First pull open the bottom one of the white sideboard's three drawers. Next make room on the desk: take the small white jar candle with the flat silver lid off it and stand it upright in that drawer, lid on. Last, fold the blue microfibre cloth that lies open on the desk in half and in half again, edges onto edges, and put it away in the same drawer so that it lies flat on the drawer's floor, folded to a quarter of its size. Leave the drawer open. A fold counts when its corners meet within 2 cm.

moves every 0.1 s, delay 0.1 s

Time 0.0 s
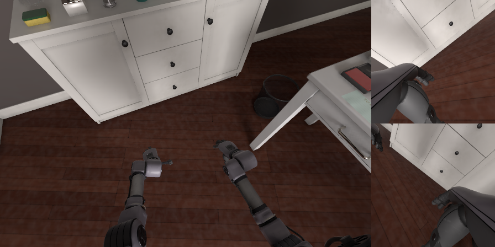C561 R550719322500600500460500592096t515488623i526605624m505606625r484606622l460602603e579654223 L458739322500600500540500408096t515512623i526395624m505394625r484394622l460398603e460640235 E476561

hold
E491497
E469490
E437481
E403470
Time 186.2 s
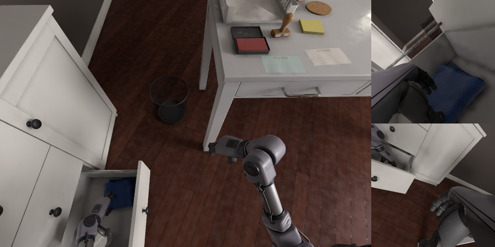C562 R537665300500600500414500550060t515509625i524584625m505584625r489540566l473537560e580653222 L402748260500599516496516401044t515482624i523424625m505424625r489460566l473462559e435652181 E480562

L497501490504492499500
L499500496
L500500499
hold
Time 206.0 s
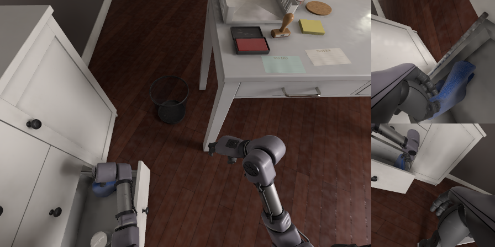C562 R537665300500600500414500550060t515509625i524584625m505584625r489540566l473537560e580654222 L399715282459575448529457415007t515463623i522441624m505441625r488457556l472460551e458651216 E480562

L499513487498499500500
L498512487
L498513487499500499500
L498513488499500498500
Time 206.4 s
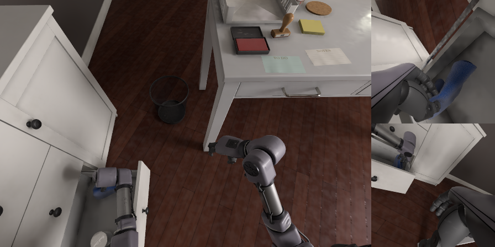C562 R537665300500600500414500550060t515509625i524584625m505584625r489540566l473537560e580654222 L399719277460574446530455416007t515463623i522441624m505441625r488457556l472460551e457651214 E480562

L498513488500500498500
L498512489500499497500
L499512490
L499509493500500498500
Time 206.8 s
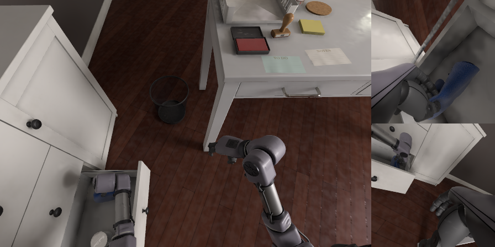C562 R537665300500600500414500550060t515509625i524584625m505584625r489540566l473537560e580654222 L398725271463575445529453417007t515463623i522441624m505441625r488457556l472460551e456652211 E480562

L499506495
L499503497
hold
hold
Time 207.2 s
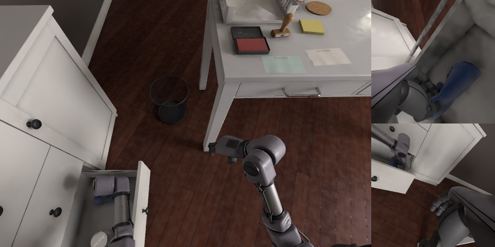C562 R537665300500600500414500550060t515509625i524584625m505584625r489540566l473537560e580654222 L397728270464575445528453417007t515463623i522441624m505441625r488457556l472460551e455653209 E480562

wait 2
L500500499501500498500
L500501497503500497500
L499503493505501494500
L499505490506501492500
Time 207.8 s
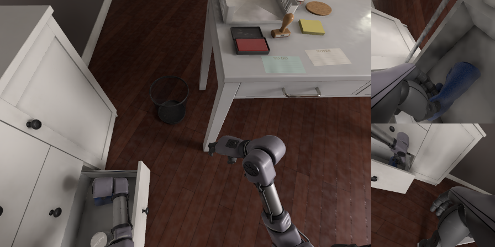C562 R537665300500600500414500550060t515509625i524584625m505584625r489540566l473537560e580654222 L398728269466578447527454415007t515463623i522441624m505441625r488457556l472460551e455653208 E480562

L499506488507501491500
L498506488508500490500
L499507487509500490500
L498507487509501491500
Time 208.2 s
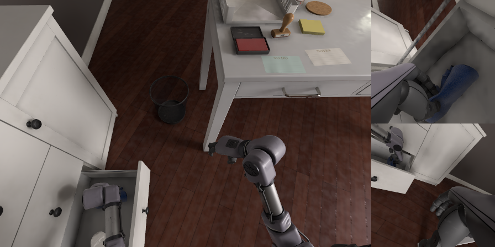C562 R537665300500600500414500550060t515509625i524584625m505584625r489540566l473537560e580653222 L397731264477587456520460411006t516463623i522441624m505441625r488457556l472460551e451654200 E480562

L499508487508501491500
L499508487508500492500
L499507490507500493500
L499505493505500495500
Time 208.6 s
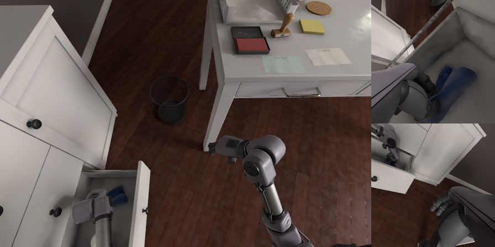C562 R537665300500600500414500550060t515509625i524584625m505584625r489540566l473537560e580653222 L398734260486593465515467407006t516462623i522440625m505441625r488457556l472460551e447654190 E480562

hold
hold
hold
hold
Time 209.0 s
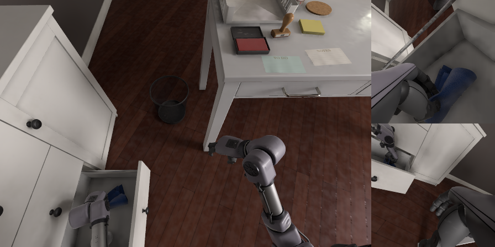C562 R537665300500600500414500550060t515509625i524584625m505584625r489540566l473537560e580654222 L397736258490595469514471405006t516462623i522440625m505441625r488457556l472460551e445654187 E480562

hold
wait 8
L500502499500499499500
L499504497500498499500
L498507494500495498500
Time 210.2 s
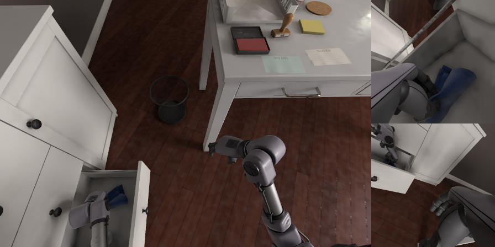C562 R537665300500600500414500550060t515509625i524584625m505584625r489540566l473537560e580654222 L398736258490595469514471405006t516462623i522440625m505441625r488457556l472460551e445654187 E480562

L498509491500493497500
L498510490500492496500
L498511490500492496500
L498511490499492496500
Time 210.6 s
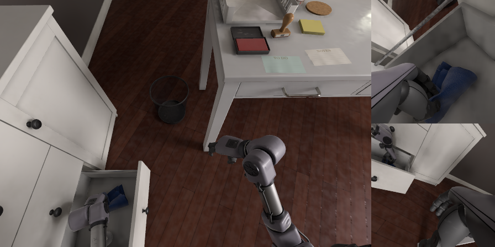C562 R537665300500600500414500550060t515509625i524584625m505584625r489540566l473537560e580654222 L397739255497595469521470407006t516462623i522440625m505441625r488457556l472460551e443654186 E480562

L499512490499492497500
L498512491499492498500t501492498
L499512490499492498500
L499512490499492497500
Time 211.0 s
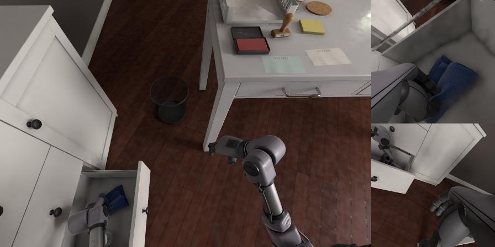C562 R537665300500600500414500550060t515509625i524584625m505584625r489540566l473537560e580654222 L397744251505594467530468410006t515462623i522440625m505441625r488457556l472460551e442654186 E480562

L499512491499492497500m500504498
L498511492500492497500i500506499
L499511492500493498500
L499509493500494499500m500505498
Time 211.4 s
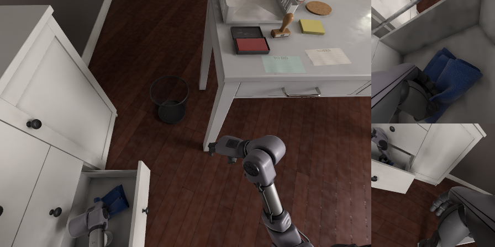C562 R537665300500600500414500550060t515509625i524584625m505584625r489540566l473537560e580654222 L396749247513594467539465415006t515462623i522440625m505441625r488457556l472460551e441653187 E480562

L500506495500496499500t501491497
hold
hold
hold
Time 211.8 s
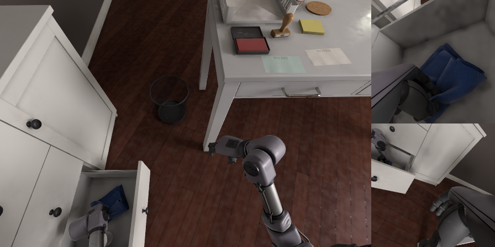C562 R537665300500600500414500550060t515509625i524584625m505584625r489540566l473537560e580654222 L396752245516593468543464417006t514463623i521441625m505442625r488457556l472460551e440653187 E480562

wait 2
Lt502489497i499507498m500506498
hold
Lt502490497i500506498m500505498
L500499500t501496499i500502499m500502499r500502504l500501503
L500498500t501503500i500498500m500497500r500503507l500501506
L500498500t501509501i501493500m500493500r500501505l501502507
L499498500t500506501i500497500m500497500r500501506l500501506
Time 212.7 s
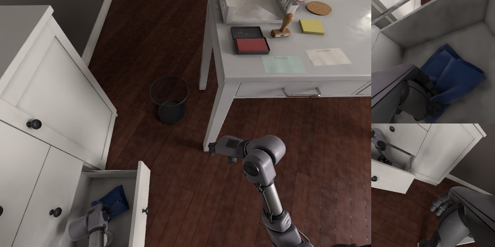C562 R537665300500600500414500550060t515509625i524584625m505584625r489540566l473537560e580654222 L396751245516593468543464417008t515464624i522440625m505441625r488459560l473461554e440653187 E480562

L499498500t500507500i500495500m500495500l500501503
L500497501t500503500i500498500m500498500
L500497501t500505500i500495500m500495500
L499494502501500500500t500502500i500498500m500498500r500500501
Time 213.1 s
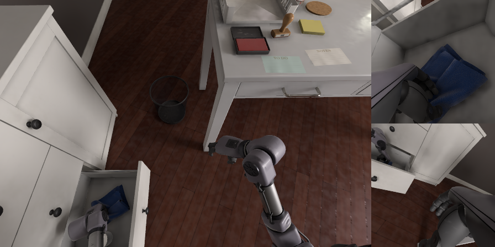C562 R537665300500600500414500550060t515509625i524584625m505584625r489540566l473537560e580654222 L396750245516593468543465417023t515472624i522435625m505434625r489460565l473462560e440653186 E480562

L498490502502499501500t500504500i500496500m500496500
L498486504504499502500t500502500i500498500m500498500
L498485505505499503500t500505500i500495500m500495500
L497486509506498503500t500507500i501493500m500493500
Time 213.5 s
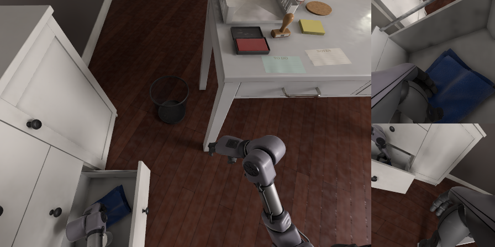C562 R537665300500600500414500550060t515509625i524584625m505584625r489540566l473537560e580654222 L396746247515595472545469416030t515476624i522431625m505431625r489460566l473462560e441653183 E480562

L495491514507498504500t500508500i501492500m500492500
L494496520509498505500t500506500
L493500525510497506500
L493502525510497506500
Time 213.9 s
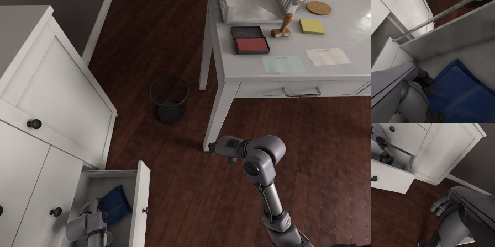C562 R537665300500600500414500550060t515509625i524584625m505584625r489540566l473537560e580653222 L393743252510598482548479415046t515483624i523423625m505423625r489460566l473462560e442653182 E480562

L493503524510497506500
L495502520508497505500
L496502514506498503500
L497501509504499502500
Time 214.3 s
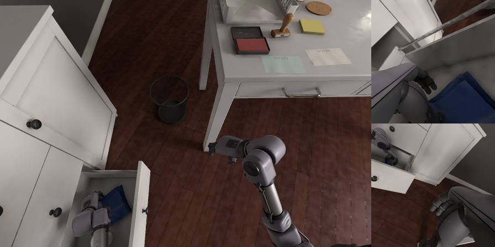C562 R537665300500600500414500550060t515509625i524584625m505584625r489540566l473537560e580654222 L390744263502600496554495416047t515484624i523422625m505422625r489460566l473462560e443654187 E480562

hold
L500500500
hold
hold
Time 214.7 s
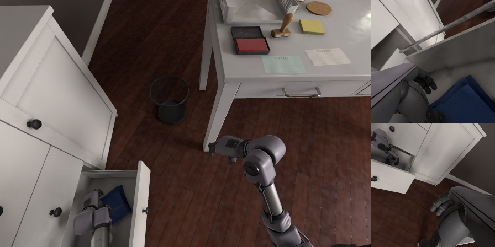C562 R537665300500600500414500550060t515509625i524584625m505584625r489540566l473537560e580654222 L390744265501600498554498416047t515484624i523422625m505422625r489460566l473462560e443654189 E480562

L500503500t500499500i500501500m500501500
L499507500499500500500t500498500
L499513499t500495500i500502500m500502500r500500499
L499517499499500499500t500499500i500501500m500501500r500500499
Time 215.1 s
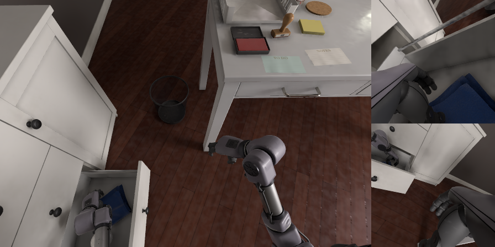C562 R537665300500600500414500550060t515509625i524584625m505584625r489540566l473537560e580654222 L390746265501600497554497416045t515483624i523423625m505423625r489460566l473462560e443654190 E480562

L499518499r500499500
L499516500499500500500t500499500i500501500m500501500r500500501
L500512499t500497500r500500501
L501508499t501492499i500504499m500503499r500500498l500500498
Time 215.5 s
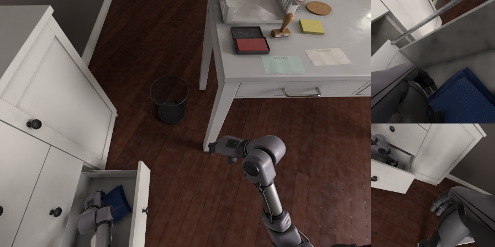C562 R537665300500600500414500550060t515509625i524584625m505584625r489540566l473537560e580654222 L389753264502600496554496416042t515482624i523424625m505424625r489460566l473462560e441653197 E480562

L501504499t500498500i500503500m500502500r500500499l500501500
L501502498499500499500t500499500i500501500m500501500l500500501
Lt500494499i500503500m500503500l500499500
L501500498t501487497i500506499m500507498r500500497l500500498
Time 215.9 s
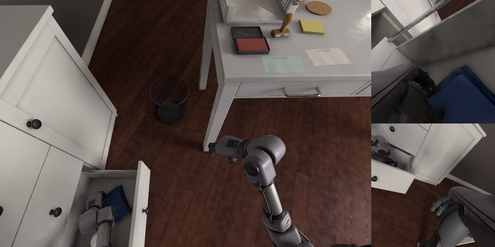C562 R537665300500600500414500550060t515509625i524584625m505584625r489540566l473537560e580654222 L390754264503600496554495416036t515478624i523427625m505426625r489460565l473463559e441653199 E480562

L502500497t501484496i499508499m500508498l500500497
L502500496t501487497i499507499m500507499r500500497
L502500497501500501500t501492498i500505499m500505499r500500497l500500498
L501499498t500494499i500505499m500504499l500500498
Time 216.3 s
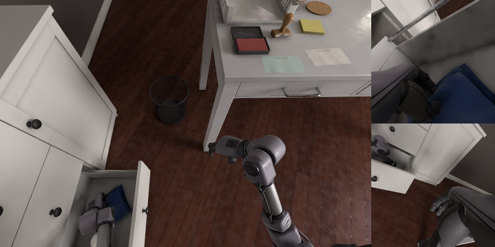C562 R537665300500600500414500550060t515509625i524584625m505584625r489540566l473537560e580653222 L390754263503600495554494416012t516462621i522435624m505435623r489460562l473462557e441653197 E480562

L502499498502500501500m500504499r500500497l500500498
L502499497503500501500t500496500i500504500r500499497l500500498
L502500496503500502500t500496499i500503500m500504500l500499498
L502500496504500503500t500495499i500504500r500499498l500499498
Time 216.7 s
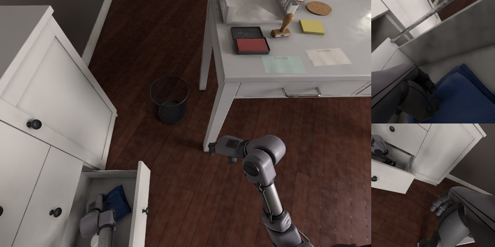C562 R537665300500600500414500550060t515509625i524584625m505584625r489540566l473537560e580654222 L391754262501600499554498416005t516459621i522439624m505438622r488459558l473462554e442653195 E480562

L502500497t500495499i500505499m500504500r500499498l500499498
L502500498503500501500t501494498m500504499
L500499500502500501500t501493498i500505499m500505499r500499499l500499499
Li500506499l500499499
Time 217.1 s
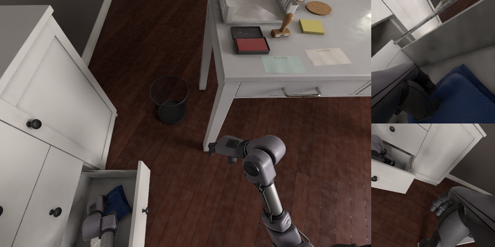C562 R537665300500600500414500550060t515509625i524584625m505584625r489540566l473537560e580654222 L392754261498600503554503416003t516458621i522440624m505440623r488458556l473461552e444654192 E480562

Lr500499500l500499499
Lt501492497i499507498m500505498l500499499
Lt501491497
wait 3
L500498499m500505499
L501495498
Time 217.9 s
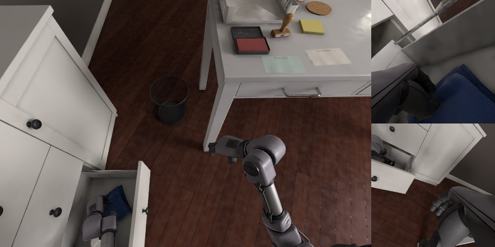C562 R537665300500600500414500550060t515509625i524584625m505584625r489540566l473537560e580654222 L391754261498600503554504416002t516458622i522440625m505442623r488457556l472460551e444654192 E480562

L502491497499501500500m500505498
L502487496498502499500t501490497i499507498m500505498
L502484496
L503483497499502499500
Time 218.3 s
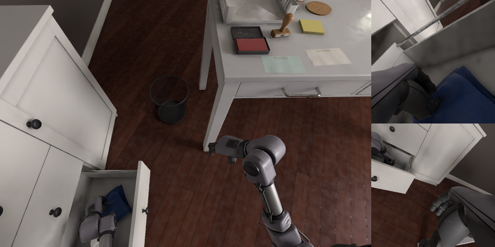C562 R537665300500600500414500550060t515509625i524584625m505584625r489540566l473537560e580654222 L392749260499600501553502415002t516458622i522440625m505442624r488457556l472460551e445654187 E480562

L503486497499501499500t501490496i499508498m500506498
L502490498499501499500
L501495499t501489496i499509497
L500497500
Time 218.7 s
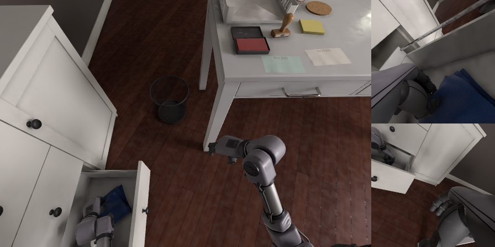C562 R537665300500600500414500550060t515509625i524584625m505584625r489540566l473537560e580653222 L393744258500600500551500414002t516459623i522441625m505443624r488457556l472460551e445654181 E480562

hold
Lm500506497
hold
L501498499
L504494498500501500500
